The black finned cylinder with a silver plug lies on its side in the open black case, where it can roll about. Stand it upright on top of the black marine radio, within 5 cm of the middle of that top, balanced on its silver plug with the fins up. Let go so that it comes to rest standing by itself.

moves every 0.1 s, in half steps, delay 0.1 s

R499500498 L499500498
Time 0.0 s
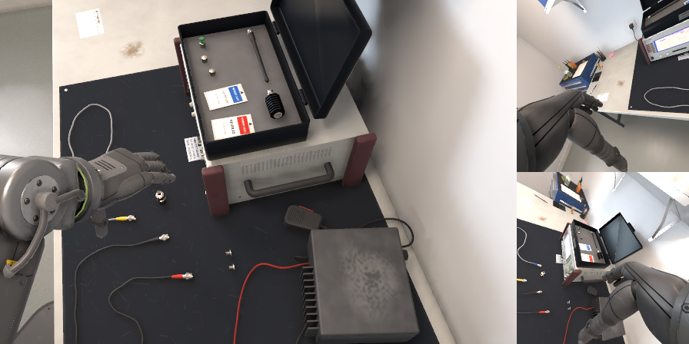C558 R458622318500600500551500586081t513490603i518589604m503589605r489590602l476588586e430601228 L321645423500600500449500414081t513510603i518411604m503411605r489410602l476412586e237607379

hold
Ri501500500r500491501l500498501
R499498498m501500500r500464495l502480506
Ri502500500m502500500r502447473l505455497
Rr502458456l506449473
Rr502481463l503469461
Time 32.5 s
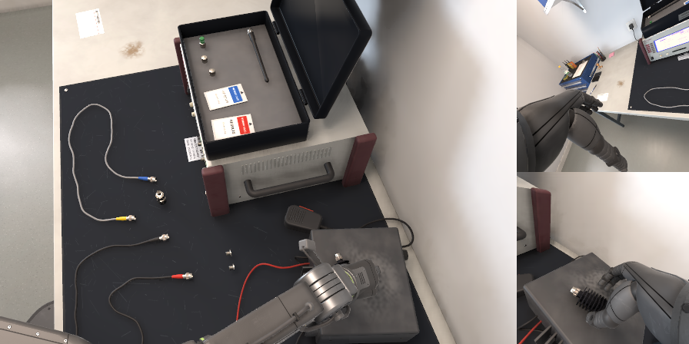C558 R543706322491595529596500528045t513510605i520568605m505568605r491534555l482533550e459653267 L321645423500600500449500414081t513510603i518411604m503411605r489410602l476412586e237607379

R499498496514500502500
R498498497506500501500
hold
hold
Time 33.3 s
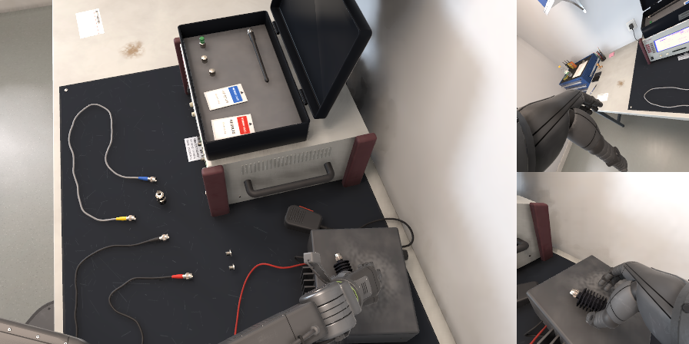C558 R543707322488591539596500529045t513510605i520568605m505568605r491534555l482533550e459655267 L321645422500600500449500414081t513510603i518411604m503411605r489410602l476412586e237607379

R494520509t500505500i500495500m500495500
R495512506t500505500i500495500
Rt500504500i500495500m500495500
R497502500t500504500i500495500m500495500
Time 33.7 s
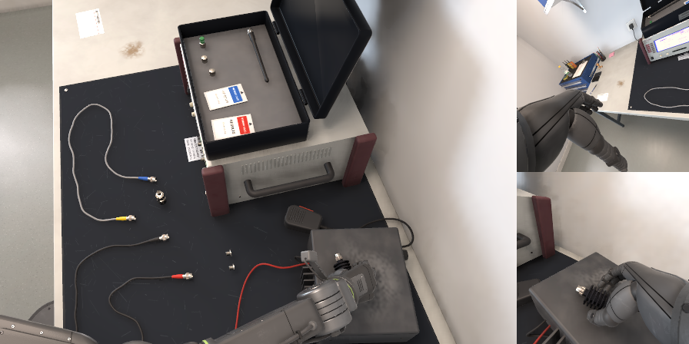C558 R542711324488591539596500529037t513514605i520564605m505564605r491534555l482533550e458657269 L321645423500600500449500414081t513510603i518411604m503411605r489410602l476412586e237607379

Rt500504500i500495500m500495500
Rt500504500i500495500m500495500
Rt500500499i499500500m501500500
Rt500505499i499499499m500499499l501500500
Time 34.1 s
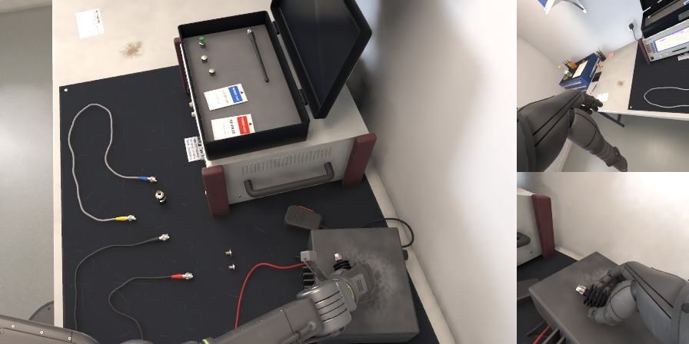C558 R542711324488591539596500529030t513517604i520559605m505559605r491534555l482533550e458658270 L321645423500600500449500414081t513510603i518411604m503411605r489410602l476412586e237607379

Rt501510498i499497499m500497499r500500498l501500498
R497496500t501513498i500495499m500495498
R497492500i500495499r500500497
R497484500i500493499m500494498l500500498e505486496
R499470498r500500498
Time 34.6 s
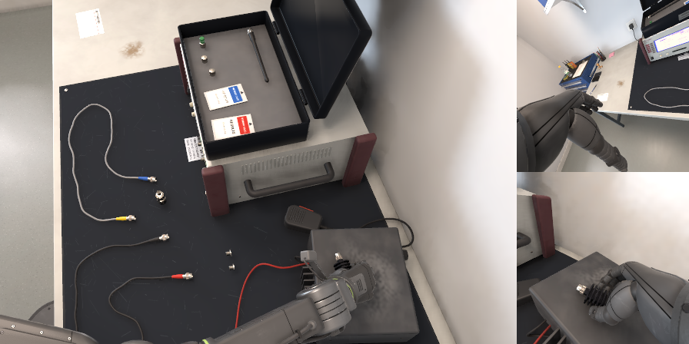C558 R542711324488591539596500529027t513519604i520559605m505559605r492534553l482533548e458657270 L321645423500600500449500414081t513510603i518411604m503411605r489410602l476412586e237607379

R498456497r500500498l500500498
R496454498500498500500i499494499r500500498l501501498
R496460498
R497472500r500500498l500501498
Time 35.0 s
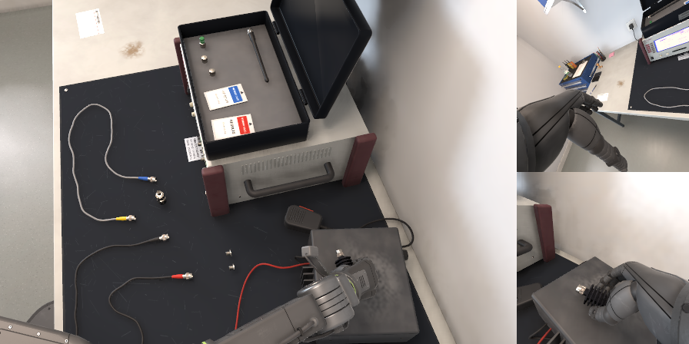C558 R542705324488591539596500529027t513519604i520559605m505559605r492533551l482534545e459654267 L321645423500600500449500414081t513510603i518411604m503411605r489410602l476412586e237607379

R497482500
hold
Rr500501499l500501499
hold
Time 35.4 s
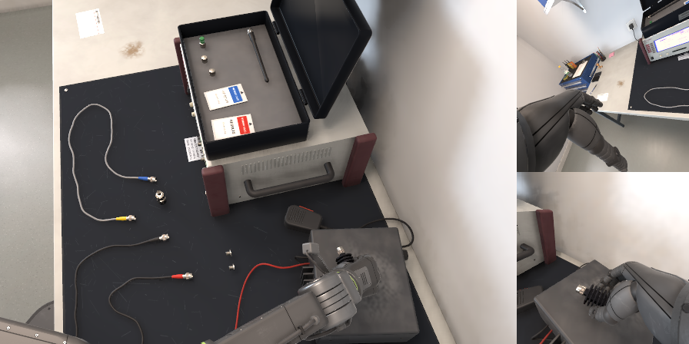C558 R542702324488591539596500530027t513519604i520559605m505559605r492534549l482535544e459652267 L321645423500600500449500414081t513510603i518411604m503411605r489410602l476412586e237607379

hold
R499496498495498494500
R500494500488494487500r500501499
R500492500479490478500
R500492503473488470500
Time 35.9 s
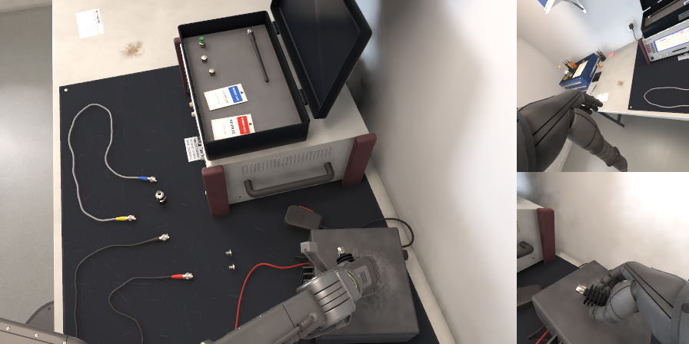C558 R543702324491593535595497531027t513519604i520559605m505559605r492535548l482535543e459652266 L321645423500600500449500414081t513510603i518411604m503411605r489410602l476412586e237607379

R500492503469486468500
R500494503468486466500
R501492502466484468500
R501494504466484468500
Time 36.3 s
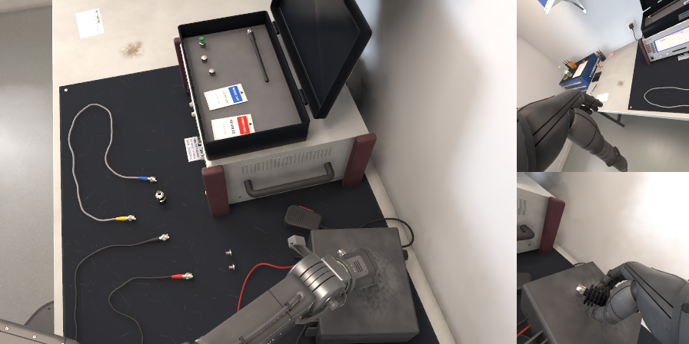C558 R544702324507598518591487540027t513519604i520559605m505559605r492535547l482535543e459650264 L321645423500600500449500414081t513510603i518411604m503411605r489410602l476412586e237607379

R502492503465486469500
R501494504465486469500
R502494503465486469500
R500496503464486472500
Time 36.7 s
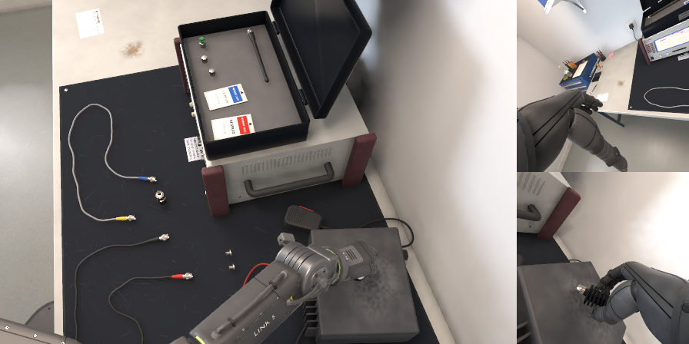C558 R545701324524597499584480551027t513519605i520559605m505559605r492535547l482535543e459650264 L321645423500600500449500414081t513510603i518411604m503411605r489410602l476412586e237607379

R501496502464486472500
R501496502463486473500
R502496503462488471500
R502498503462488471500
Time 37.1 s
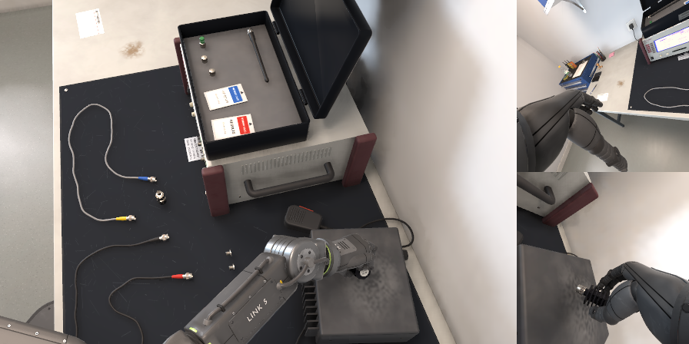C558 R546701324540590481576479562027t513519605i520559605m505559605r492535547l482535543e459651265 L321645423500600500449500414081t513510603i518411604m503411605r489410602l476412586e237607379

R502498503462488471500
R502498503461488474500
R501498502461488474500
R501498502461488474500
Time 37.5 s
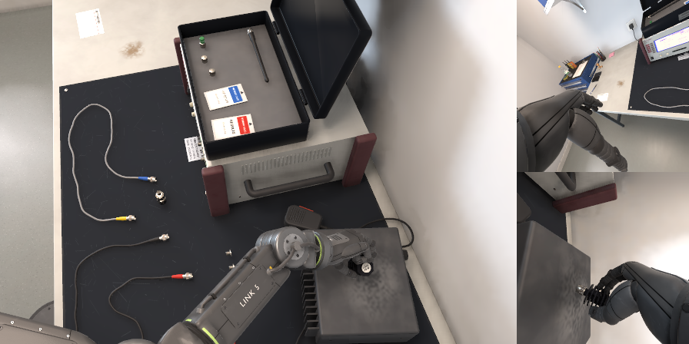C558 R548700324555576465568483572027t513519605i520559605m506559605r492535547l482535543e459653267 L321645423500600500449500414081t513510603i518411604m503411605r489410602l476412586e237607379

R501498502461490474500
R501500502460490475500
R503500500462492475500
R503500500466492478500
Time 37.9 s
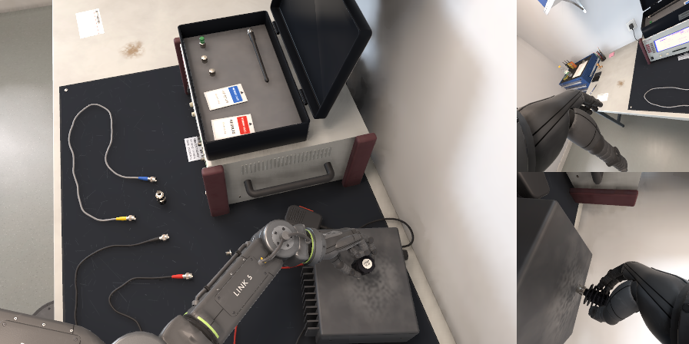C558 R549700324568557454561491579027t513519605i520559605m506559605r492535547l482535543e459655270 L321645423500600500449500414081t513510603i518411604m503411605r489410602l476412586e237607379

R501500502473494483500
R500498500479494488500
R499498498487496492500
hold
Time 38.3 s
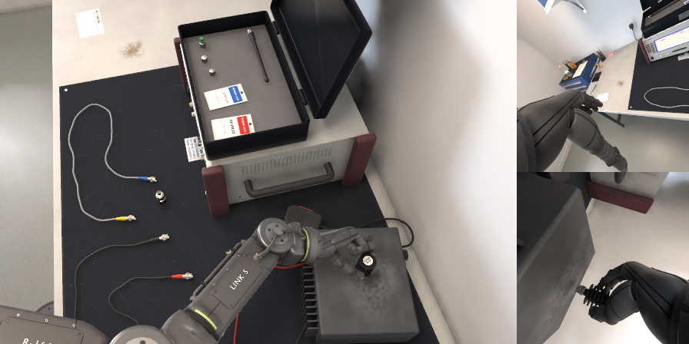C558 R550700324574543448558498582027t513519605i520559605m506559605r492535547l482535543e459657272 L321645423500600500449500414081t513510603i518411604m503411605r489410602l476412586e237607379

hold
hold
R499512498500500503500
R502524499501500504500
R502528499501500504500
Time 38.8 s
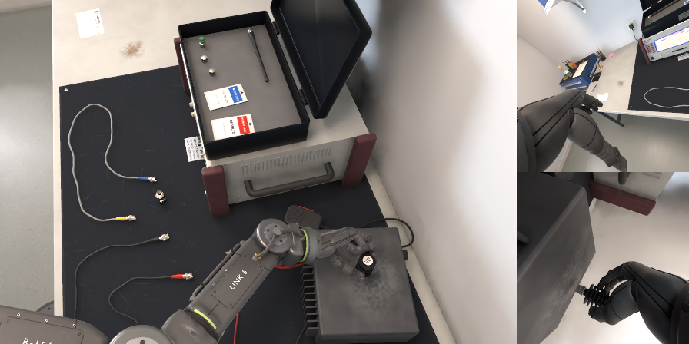C558 R550700324575541448557499582027t513519605i520559605m506559605r492535547l482535543e459657272 L321645423500600500449500414081t513510603i518411604m503411605r489410602l476412586e237607379

R499522498
R497514500
R496510498
hold
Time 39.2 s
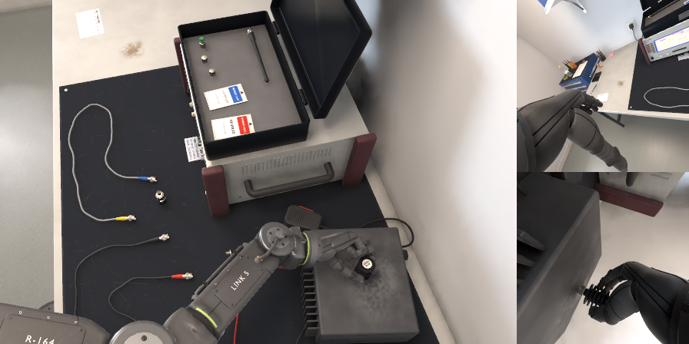C558 R550705324574543448557500582027t513519605i520559605m506559605r492535547l482535543e458659274 L321645423500600500449500414081t513510603i518411604m503411605r489410602l476412586e237607379

R496502498
R497502500
hold
hold
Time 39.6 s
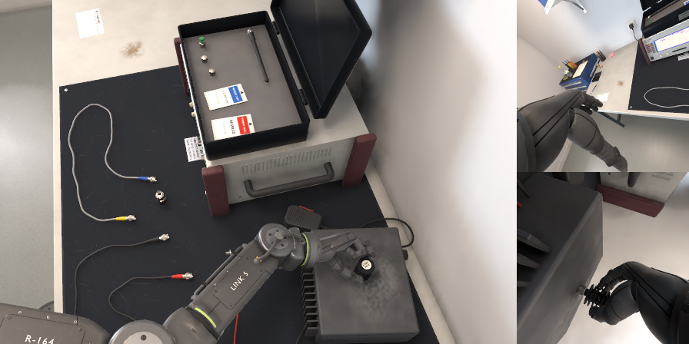C558 R550705324574543448557500582027t513519604i520559605m505559605r492535547l482535543e458660274 L321645423500600500449500414081t513510603i518411604m503411605r489410602l476412586e237607379

hold
Rt501506499i500497500m500497500
Rt501500500i500500501m500499500
Rt500499500i500501500m500501500
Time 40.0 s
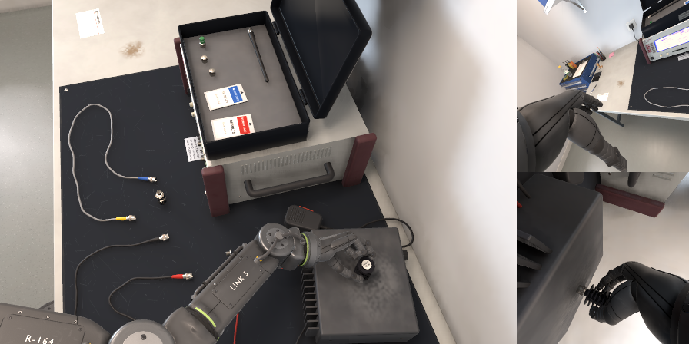C558 R550705324574543448557500582027t512519604i520559606m505559605r492535547l482535543e458660275 L321645423500600500449500414081t513510603i518411604m503411605r489410602l476412586e237607379

Rt500499500i500502500m500502500
Rt500498500i500502499m500503500
Rt500498500i500503500m500503500
Rt501492500i500508500m500508500r500499503l500498502
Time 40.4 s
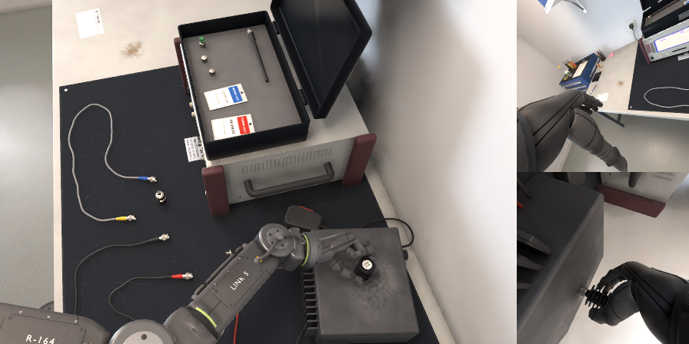C558 R550706324574543448557500582032t512517605i520561606m505561605r492535547l482535543e458660275 L321645423500600500449500414081t513510603i518411604m503411605r489410602l476412586e237607379

Rt501492500i500509500m500508500l500499502
Rr500498504l500498504
Rm500503500r500500505l500500503
Rt500499500r500500504l500500502
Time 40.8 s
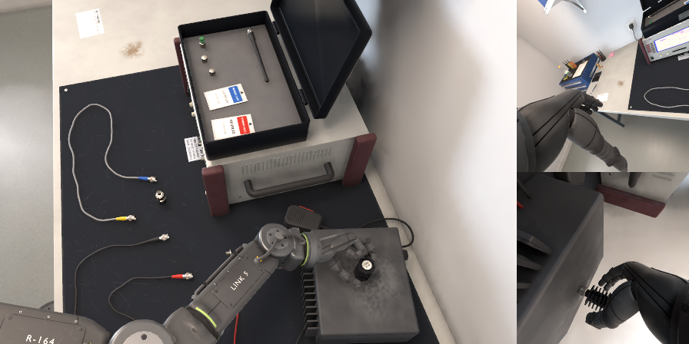C558 R550706324574543448557500582048t513509605i520570606m505569605r492534551l482534545e458660275 L321645423500600500449500414081t513510603i518411604m503411605r489410602l476412586e237607379

Rl501499503
R494494499r500500502
R486488505l500500501
R473474514l500500501
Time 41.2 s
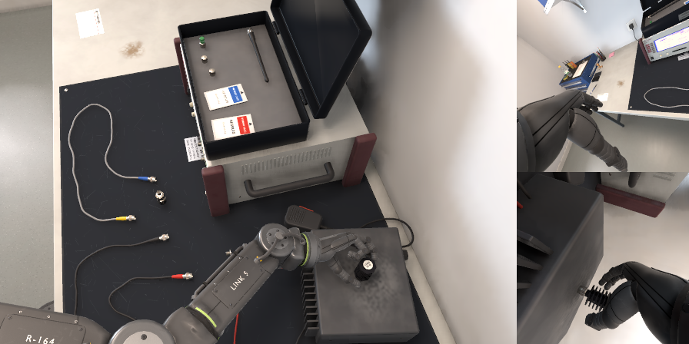C558 R550706324574543448557500582050t513508605i520570606m505571605r492534555l482533549e458660275 L321645423500600500449500414081t513510603i518411604m503411605r489410602l476412586e237607379

R458456528e506478488
R445440537
R433428544
R435430543
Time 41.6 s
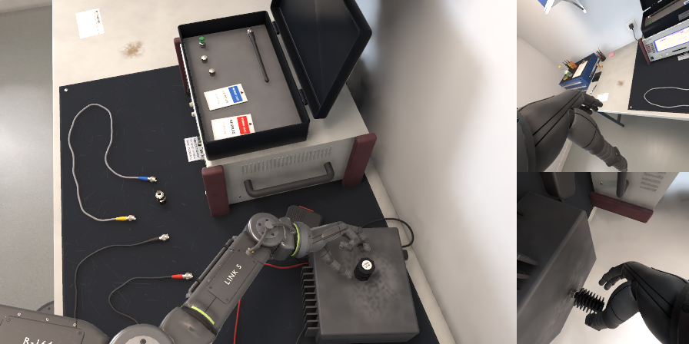C558 R545700328574543448557500582050t513508605i520570606m505571605r492534556l482533550e459657272 L321645423500600500449500414081t513510603i518411604m503411605r489410602l476412586e237607379

R443440537
R457456526
R473472517
R486484508
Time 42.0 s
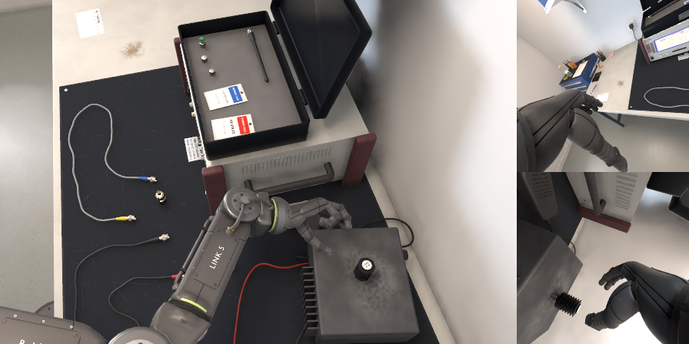C558 R535690335574543449557500582050t513508605i520571606m505571605r492534556l482533550e460654271 L321645423500600500449500414081t513510603i518411604m503411605r489410602l476412586e237607379

hold
hold
hold
hold
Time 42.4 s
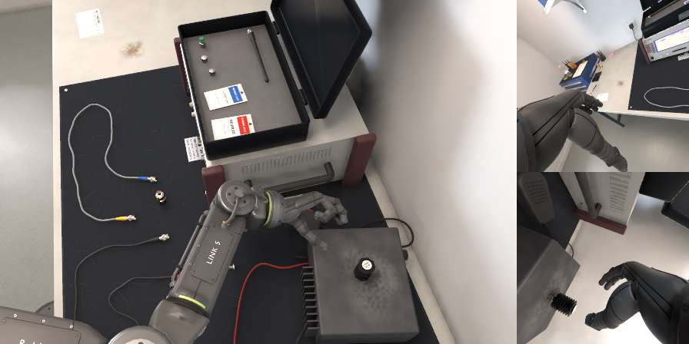C558 R533688336574543448557500582050t513508605i520571606m505571605r492534556l482533550e460654271 L321645423500600500449500414081t513510603i518411604m503411605r489410602l476412586e237607379

hold
hold
hold
hold
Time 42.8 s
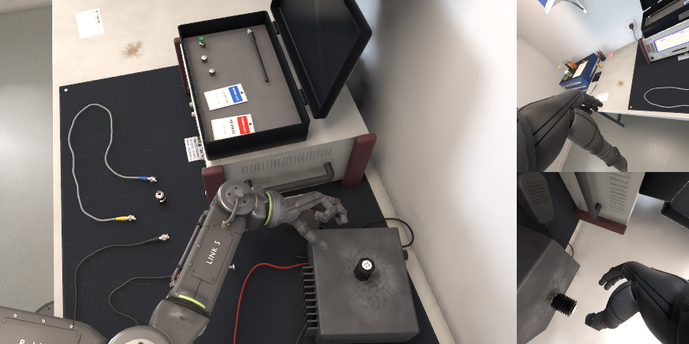C558 R533688336574543448557500582050t513508605i520571606m505571605r492534556l482533550e460654271 L321645423500600500449500414081t513510603i518411604m503411605r489410602l476412586e237607379

hold
hold
hold
hold
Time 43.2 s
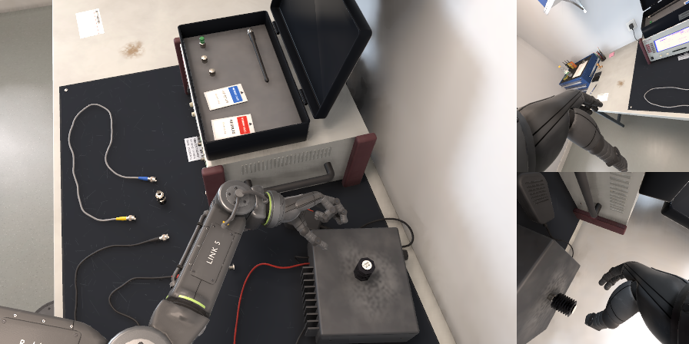C558 R533688336574543448557500582050t513508605i520571606m505571605r492534556l482533550e460654271 L321645423500600500449500414081t513510603i518411604m503411605r489410602l476412586e237607379

done
